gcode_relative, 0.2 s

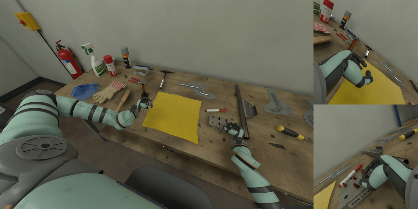R 515 -207 193, 70 66 -26, 69 -73 0, 0, tips 15 31 90, 16 45 91, 5 37 54. L 466 217 254, 62 -76 -20, -75 -65 11, 6, tips 14 -26 91, 15 -52 92, 6 -37 62. Base. Head 22 46. Camera 92 31 708, 61 26 -75, 37 -93 -2

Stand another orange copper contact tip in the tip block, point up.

T1 G91 G1 X1.0 Y0.5 Z-1.6
T2 G91 G1 X0.0 Y0.0 Z0.0 A0.0 B0.0 C0.0 S5.3
